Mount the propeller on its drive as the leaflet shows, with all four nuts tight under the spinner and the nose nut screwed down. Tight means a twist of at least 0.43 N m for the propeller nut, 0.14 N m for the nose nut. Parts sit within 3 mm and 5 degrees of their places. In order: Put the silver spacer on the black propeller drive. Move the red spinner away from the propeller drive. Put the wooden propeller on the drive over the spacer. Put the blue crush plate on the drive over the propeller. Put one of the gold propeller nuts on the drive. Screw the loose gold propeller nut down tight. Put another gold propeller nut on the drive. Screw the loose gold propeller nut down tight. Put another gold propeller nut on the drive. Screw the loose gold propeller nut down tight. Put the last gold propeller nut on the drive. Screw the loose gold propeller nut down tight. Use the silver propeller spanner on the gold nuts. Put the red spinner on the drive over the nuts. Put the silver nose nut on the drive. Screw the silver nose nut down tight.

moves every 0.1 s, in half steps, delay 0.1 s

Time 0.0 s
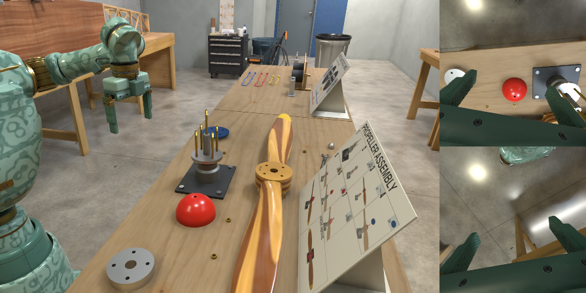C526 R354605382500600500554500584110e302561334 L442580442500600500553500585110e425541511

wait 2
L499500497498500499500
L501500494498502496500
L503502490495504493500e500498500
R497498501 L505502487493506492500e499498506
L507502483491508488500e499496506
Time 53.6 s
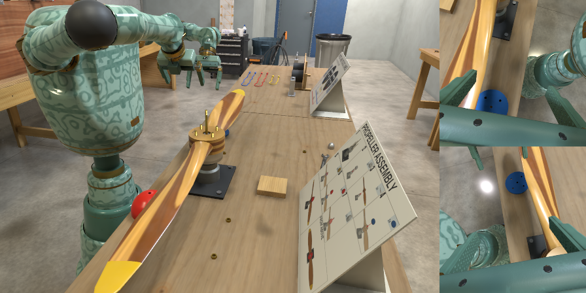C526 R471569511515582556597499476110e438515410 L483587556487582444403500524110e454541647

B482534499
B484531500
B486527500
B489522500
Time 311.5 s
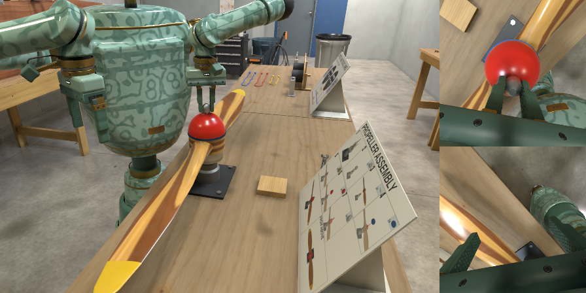C526 R430570405500600500428500569109e359530404 L490582476500600500400500494023e547509517

L499502502500626500500
L499502502500626500500
L499502502500626500500
L499502502500626500500
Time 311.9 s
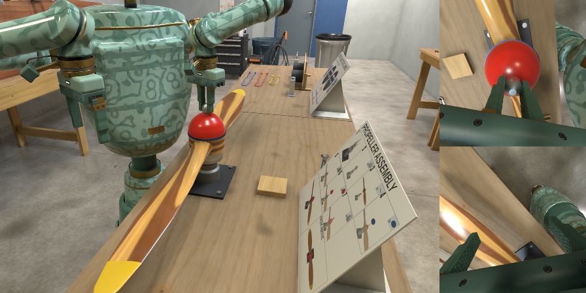C526 R430570405500600500428500569109e359530404 L490582476500600500432500574023e546506517

L500502500500628500500
L500502500500624500500
L500502500500626500500
L500502500500628500500e493484501
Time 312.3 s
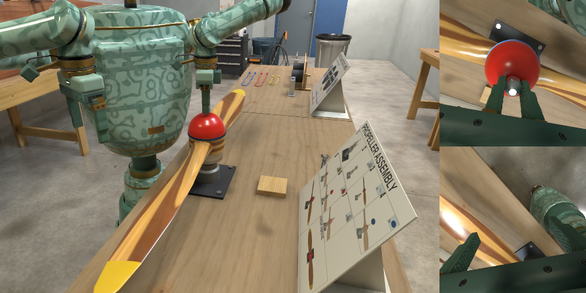C526 R430570405500600500428500569109e359530404 L490582475500600500515500599023e545504517

L500502500500626500500
L500502500500626500500
L498502499500626500500
L498502499500612500514
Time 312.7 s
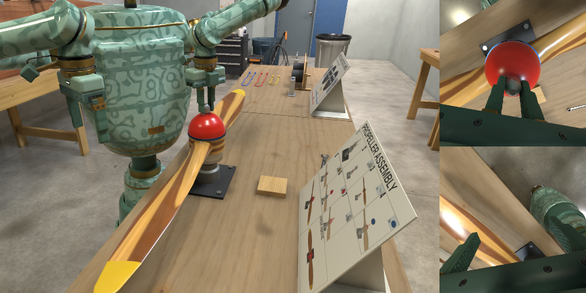C526 R430570405500600500428500569109e359530404 L490582475500600501587500550023e544502517

L498502499500530500510
L498500499500438500500
L499500502498386499500
L501500503498376499500e503504502
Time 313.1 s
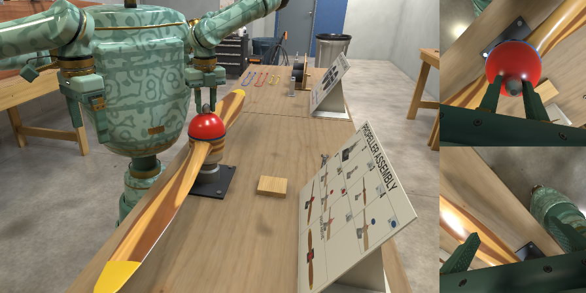C526 R430570405500600500428500569109e359530404 L490583475500600500581500558033e544502516

L501500503500378500500
L500500500499376502500
L500502500499376502500
L500502500500376500500
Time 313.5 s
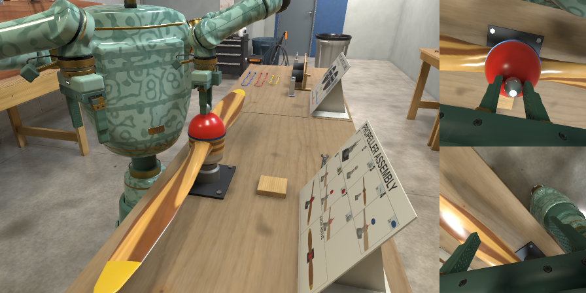C526 R430570405500600500428500569109e359530404 L490583475500600500507500600033e545504517

L501500503500376500500e503508499
L499500502500376500500
L500500500498378499500
L500500500500376500500
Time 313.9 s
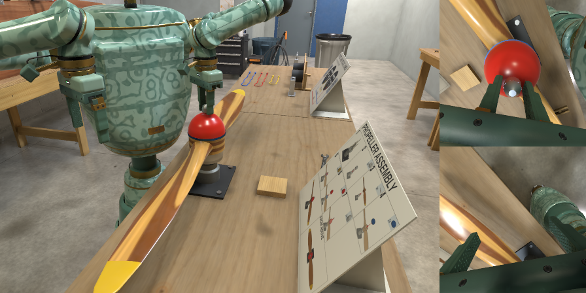C526 R430570405500600500428500569109e359530404 L490583475500600500428500569033e546506516

L501500503500376500500
L501498503500378500500e501510498
L499500502500378500500
L500500500500376500500
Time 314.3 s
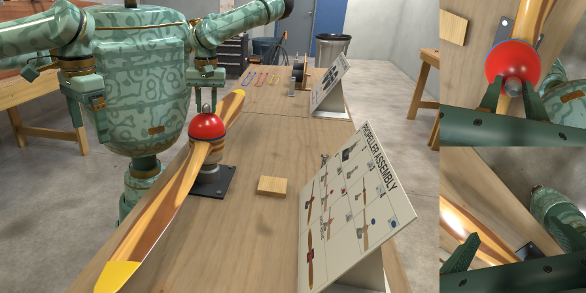C526 R430570405500600500428500569109e359530404 L490583476500600500400500499033e547508517

L500500500500376500500
L500500500500378500500
L498500499500376500500e502510497
L499500502500376500500
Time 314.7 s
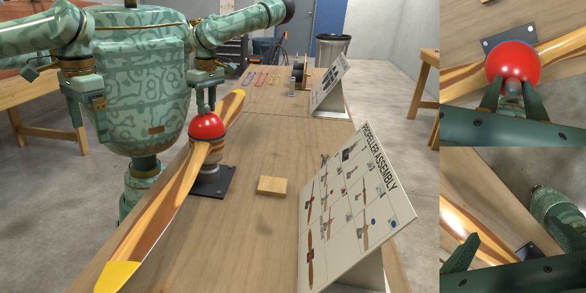C526 R430570405500600500428500569109e359530404 L490583476500600500438500421033e548512516

L499498502500378500500
L500498500500378500500
L500500500500376500500
L500500500500384500500
